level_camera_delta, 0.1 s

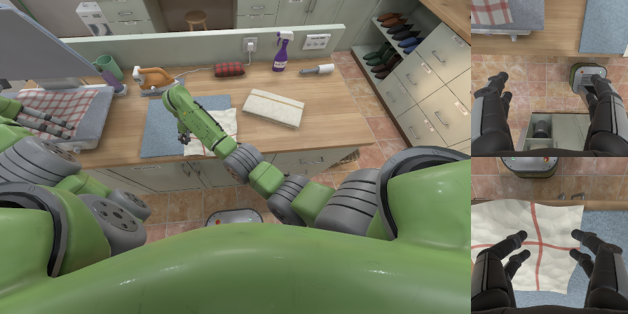R -191 651 389, 0 100 0, -99 0 -12, 70, tips 18 -43 147, 18 43 146, -18 43 146, -18 -43 147. L -609 424 272, 0 100 0, 100 0 9, 126, tips 18 74 147, 18 -74 147, -18 -74 147, -18 74 147. Camera 721, 0 91 41, 100 0 0

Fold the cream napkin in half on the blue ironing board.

R520503501499501502477t500512500i500488500m500488500r500512500 L500500500500500500500
